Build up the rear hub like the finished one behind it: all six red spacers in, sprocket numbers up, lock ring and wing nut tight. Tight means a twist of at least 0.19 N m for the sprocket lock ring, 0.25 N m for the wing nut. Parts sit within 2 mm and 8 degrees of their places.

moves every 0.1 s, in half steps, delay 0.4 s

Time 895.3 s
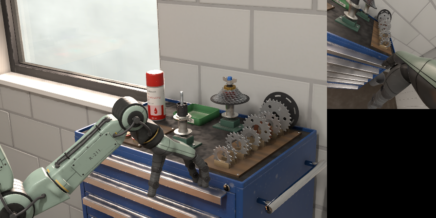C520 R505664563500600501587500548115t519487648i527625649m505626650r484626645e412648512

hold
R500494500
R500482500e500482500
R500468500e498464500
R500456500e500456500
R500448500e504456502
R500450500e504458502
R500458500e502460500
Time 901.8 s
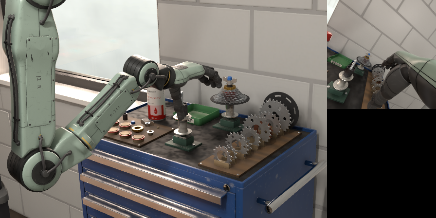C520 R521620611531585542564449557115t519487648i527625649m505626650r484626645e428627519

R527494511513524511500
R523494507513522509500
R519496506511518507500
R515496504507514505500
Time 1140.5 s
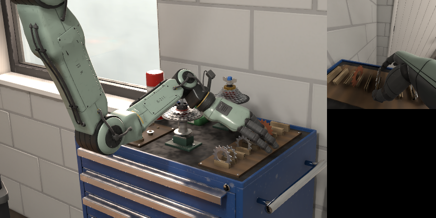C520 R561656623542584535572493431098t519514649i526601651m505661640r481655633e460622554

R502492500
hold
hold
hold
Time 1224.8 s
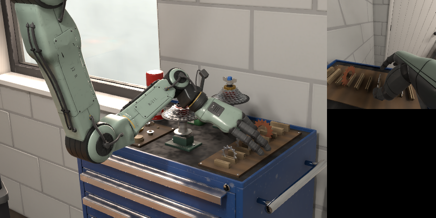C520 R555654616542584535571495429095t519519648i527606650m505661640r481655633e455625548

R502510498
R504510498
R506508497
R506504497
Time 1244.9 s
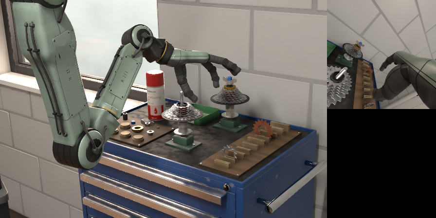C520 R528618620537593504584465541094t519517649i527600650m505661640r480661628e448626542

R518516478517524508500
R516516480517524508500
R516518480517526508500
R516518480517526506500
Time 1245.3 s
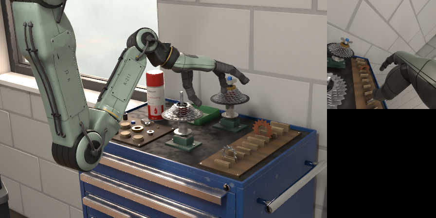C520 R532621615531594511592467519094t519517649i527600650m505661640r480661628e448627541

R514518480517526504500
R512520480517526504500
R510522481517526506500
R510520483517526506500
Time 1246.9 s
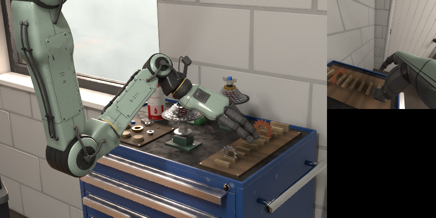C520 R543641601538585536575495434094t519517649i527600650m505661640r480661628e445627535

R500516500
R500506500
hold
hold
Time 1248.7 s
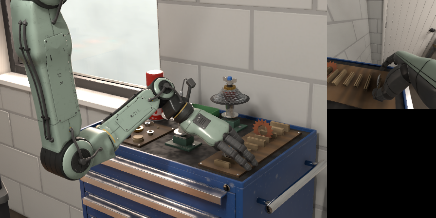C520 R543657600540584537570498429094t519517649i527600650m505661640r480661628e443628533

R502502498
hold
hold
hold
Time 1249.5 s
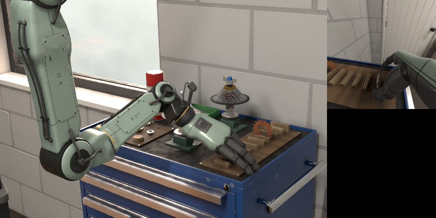C520 R544659599540584537570498429095t519516649i527600650m505661640r480661628e443628532

hold
Rt500501500
hold
Ri500487500
Ri500489501
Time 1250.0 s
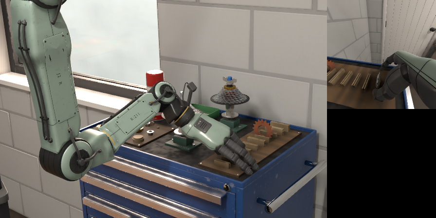C520 R544659599540584537570498429095t519516649i527600650m505661640r480661628e443628532

Ri500489500
Ri500489500
Ri500491499
Ri500492499
Ri500490498
Ri499488498
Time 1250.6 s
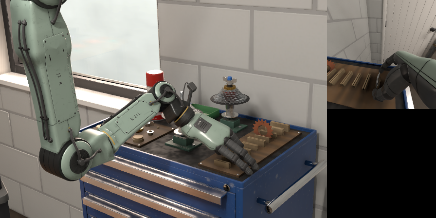C520 R544659599540584537570498429088t519517649i527587651m505661640r480661628e443628532

Ri499487497
hold
Ri499489496
hold
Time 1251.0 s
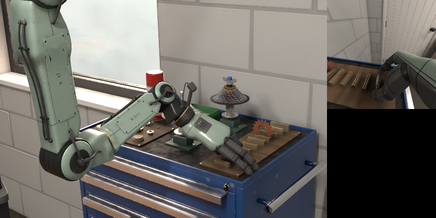C520 R544659599540584537570498429088t519514649i528581650m505661640r480661628e443628532

hold
R500500502
R502500500
hold
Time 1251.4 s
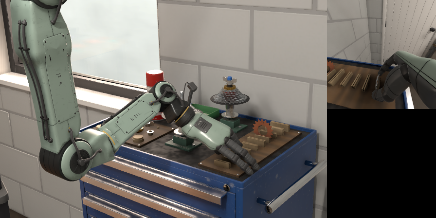C520 R544659599540584537570498429088t519512649i527577650m505661640r480661628e443628532

R500500500
hold
hold
hold
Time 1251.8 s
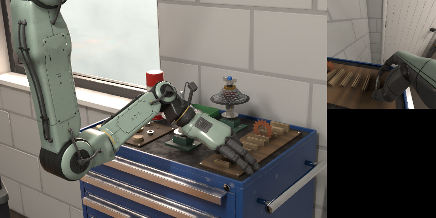C520 R545659599540584537570498429089t518511649i526577649m505661640r480661628e443628532

R500498500
R500496500
R502492500
R502490500
R500492500
R500492500
R500492500
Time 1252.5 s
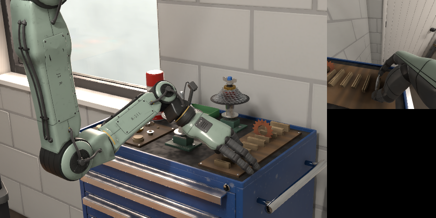C520 R545658599540584537570498429089t518510649i526576649m505661640r480661628e443628532

R500492500
R500490500
R502490500
R502492500
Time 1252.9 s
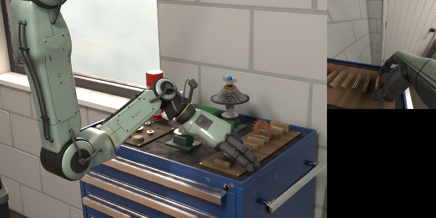C520 R545656599540584537570498429089t518510649i526576649m505661640r480661628e443628533

R500492500
R500494500
hold
hold
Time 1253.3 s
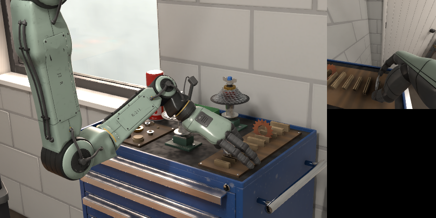C520 R545654599540584537570498429089t518510649i526576649m505661640r480661628e444628533

R498488500
R498476500
R500462502498496500500
R500454504496492500500
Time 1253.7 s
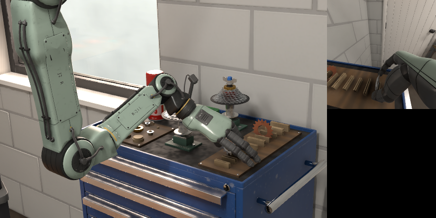C520 R545653599540584537570498429089t518510649i526576649m505661640r480661628e444628533

R497450508490486499500
R495452511486480498500
R495458513485476496500
R495462513483476496500
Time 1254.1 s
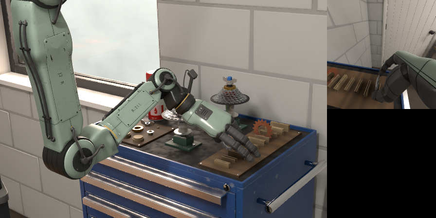C520 R545648599540584537571497430089t518510649i526576649m505661640r480661628e444627534

R496462515484478498500
R496464515486478498500
R496464515485476496500
R493466513483476496500
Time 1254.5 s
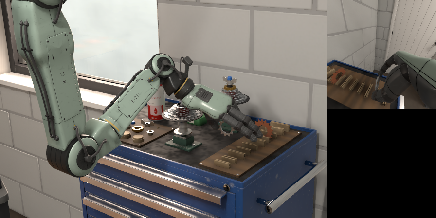C520 R544637601535587533581489443089t518510649i526576649m505661640r480661628e446627536

R491468513483476496500
R492470515483478496500
R492472517485478496500
R490476519485478496500
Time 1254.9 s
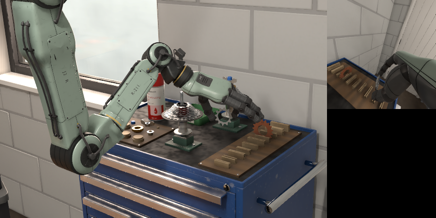C520 R543630604532590529589482458089t518510649i526576649m505661640r480661628e448627538

R486480520483478494500
R486482520483478494500
R486484522483478494500
R484484522483478494500
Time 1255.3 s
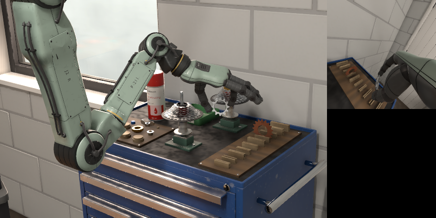C520 R540623608530593522594474480089t518510649i526576649m505661640r480661628e450626541

R484486522485478494500
R484488522485478494500
R483488524483478492500
R483490524483480492500
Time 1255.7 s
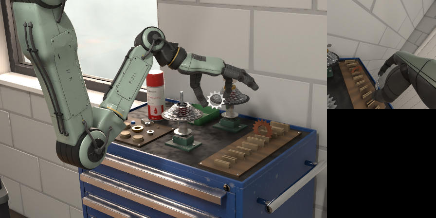C520 R538619611531594515595469498089t518510649i526576649m505661640r480661628e450626543

R483492524483480492500
R480492522483478492500
R480494522485478492500
R480496522485480492500
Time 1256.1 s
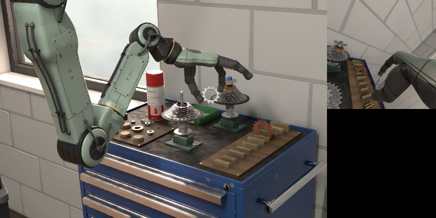C520 R534616616534594508592465518089t518510649i526576649m505661640r480661628e450626545

R478498523483480490500
R478498523485480490500
R477500523485480490500
R477502523483480490500
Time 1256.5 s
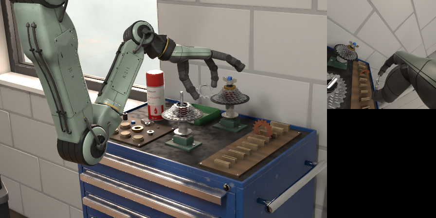C520 R530615622540592502585463538089t518510649i526576649m505661640r480661628e450626546

R478500523482480488500
R478500523484480488500
R478504523484480488500
R480504520484480488500
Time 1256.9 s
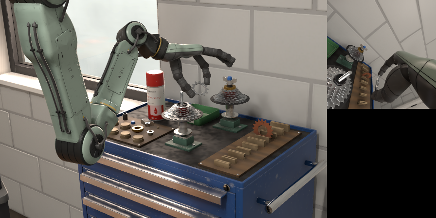C520 R526614626547588496575462555089t518510649i526576649m505661640r480661628e448626547

R480504518484480488500
R480502518484482488500
R482502518484482488500
R482504518484482486500
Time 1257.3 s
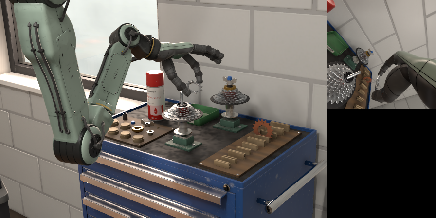C520 R521615632556582493561465571089t518510649i526576649m505661640r480661628e447626546

R482506516484482486500
R484506516484482486500
R484506514484482486500
R483506512484482484500
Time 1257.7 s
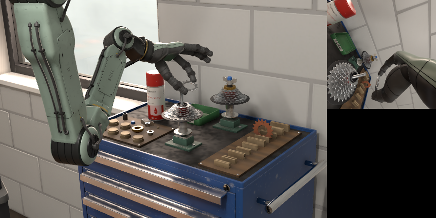C520 R517615636565575491547469583089t518510649i526576649m505661640r480661628e445626546

R484512514484482484500
R484516514486482486500
R491510507
R498502502498496498500
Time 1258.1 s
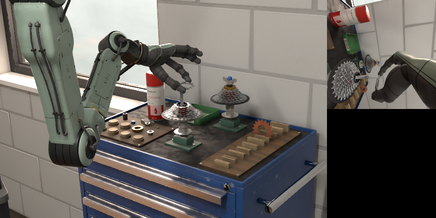C520 R514616639574566492531476592089t518510649i526576649m505661640r480661628e444626544

R500500500
hold
hold
R498504502498502498500
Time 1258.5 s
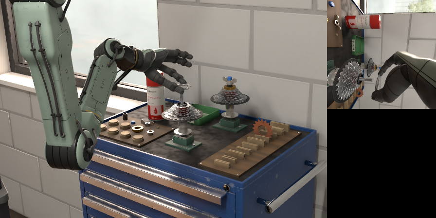C520 R511618642581558495518483597089t518510649i526576649m505661640r480661628e443627541

R496508504496504496500
R497514506491504495500
R495520509489504495500
R497524508494502497500
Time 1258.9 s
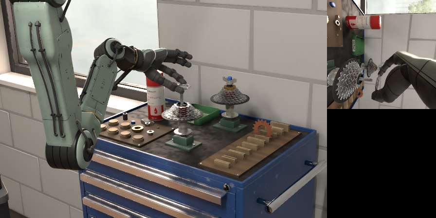C520 R511618642582557494518484597089t518510649i526576649m505661640r480661628e443627542

R498528504498500498500
R500530498
R502528496
R502524498
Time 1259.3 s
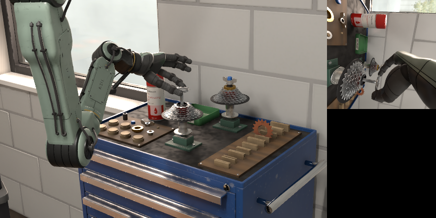C520 R510622644583554488520489597089t518510649i526576649m505661640r480661628e443627544

R500520502
R500516502
R500510500
hold
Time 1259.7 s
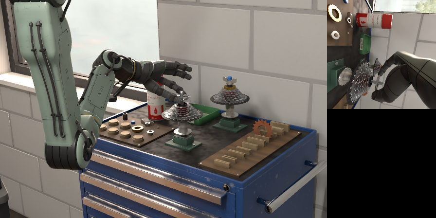C520 R510628643583554488520490597089t518510649i526576649m505661640r480661628e442627542

hold
hold
hold
R498502500
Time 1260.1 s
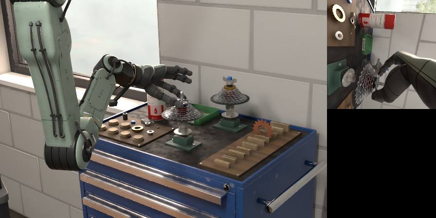C520 R510631644583554488520490597089t518510649i526576649m505661640r480661628e442627541

hold
hold
R498500500
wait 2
R500502500
hold
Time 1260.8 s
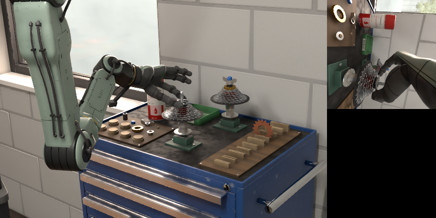C520 R510631644583554489520490597089t518510649i526576649m505661640r480661628e442627540

R500500500
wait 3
R500500498
R500502498
hold
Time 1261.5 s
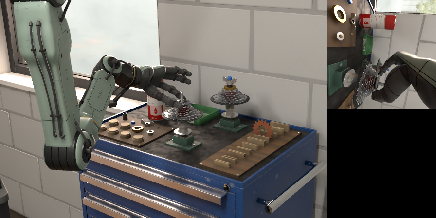C520 R510632644583554489520490597089t518510649i526576649m505661640r480661628e442627540

R500502500
hold
R500502500
hold
hold
